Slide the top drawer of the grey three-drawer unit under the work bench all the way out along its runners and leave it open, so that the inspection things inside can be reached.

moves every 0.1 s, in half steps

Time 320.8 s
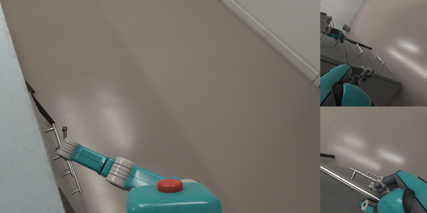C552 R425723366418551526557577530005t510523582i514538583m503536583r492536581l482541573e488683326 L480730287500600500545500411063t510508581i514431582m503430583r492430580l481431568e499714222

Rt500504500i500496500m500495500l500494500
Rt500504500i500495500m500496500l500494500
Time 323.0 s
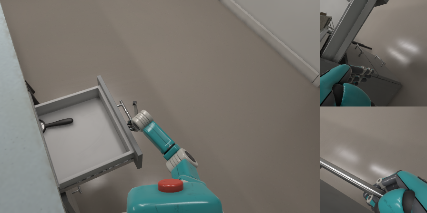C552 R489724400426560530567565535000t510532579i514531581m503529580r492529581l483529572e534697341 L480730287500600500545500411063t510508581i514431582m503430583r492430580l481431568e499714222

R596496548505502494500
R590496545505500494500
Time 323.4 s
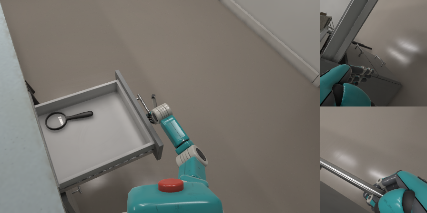C552 R507724409428562531569562537000t510533579i514532581m503529580r492529581l483529572e542693342 L480730287500600500545500411063t510508581i514431582m503430583r492430580l481431568e499714222

R565496530
R556496528502502496500
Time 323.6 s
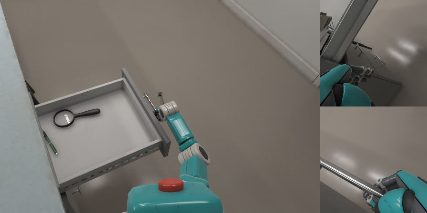C552 R513724413428562532570561537000t510533578i514532581m503529580r492529581l483529572e543691343 L480730287500600500545500411063t510508581i514431582m503430583r492430580l481431568e499714222

R546496523
R538496518
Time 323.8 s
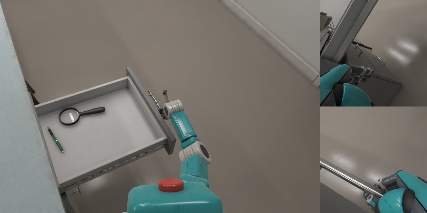C552 R518724415429563532570560537000t510533578i514532581m503529580r492529581l483529572e544690344 L480730287500600500545500411063t510508581i514431582m503430583r492430580l481431568e499714222

R529496513
R521496508
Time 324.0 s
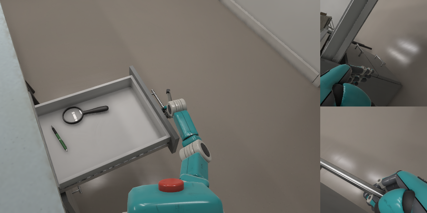C552 R520724416429563532570560537000t510533578i514532581m503529580r492529581l483529572e544688345 L480730287500600500545500411063t510508581i514431582m503430583r492430580l481431568e499714222

R514496503
R508496501
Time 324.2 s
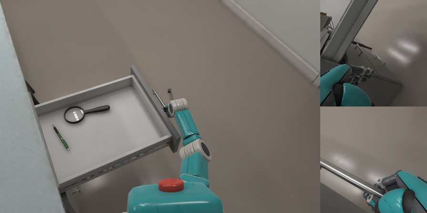C552 R522724417429563532571560537000t510533578i514532581m503529580r492529581l483529572e544688346 L480730287500600500545500411063t510508581i514431582m503430583r492430580l481431568e499714222

hold
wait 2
R506496501
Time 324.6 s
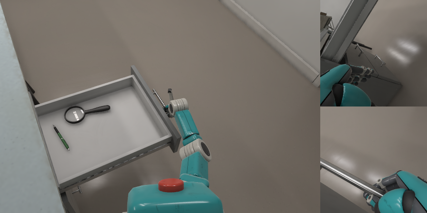C552 R522724417429563533571560537000t510533578i514532581m503529580r492529581l483529572e544688346 L480730287500600500545500411063t510508581i514431582m503430583r492430580l481431568e499714222

R510496503
R512496503
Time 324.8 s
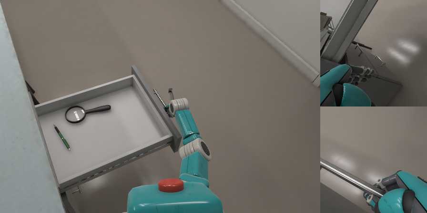C552 R523724418429563533571560537000t509533578i514532581m503529580r492529581l483529572e544687346 L480730287500600500545500411063t510508581i514431582m503430583r492430580l481431568e499714222

R510496503
R510496503
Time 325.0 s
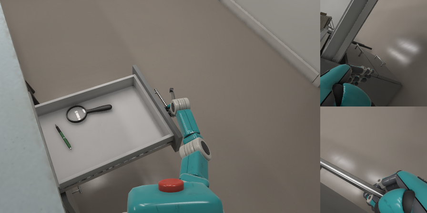C552 R523724418429563533571560537000t509533578i514532581m503529580r492529581l483529572e543686346 L480730287500600500545500411063t510508581i514431582m503430583r492430580l481431568e499714222

R512496503
R512496503
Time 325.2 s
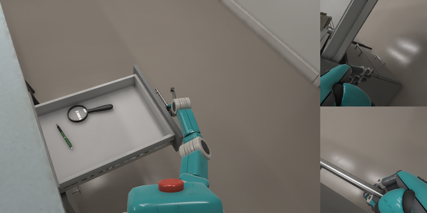C552 R524724418429563533571560537000t509533578i514532581m503529580r492529581l483529572e543686347 L480730287500600500545500411063t510508581i514431582m503430583r492430580l481431568e499714222

R512496503
R500498496
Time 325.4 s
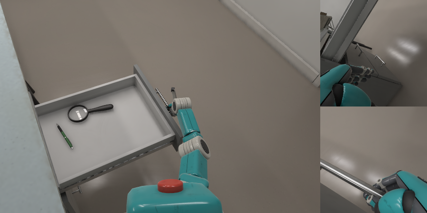C552 R525724419429563533571560537000t509532579i514531580m503529580r492529581l483529572e543685347 L479730287500600500545500411063t510508581i514431582m503430583r492430580l481431568e499714222

hold
hold
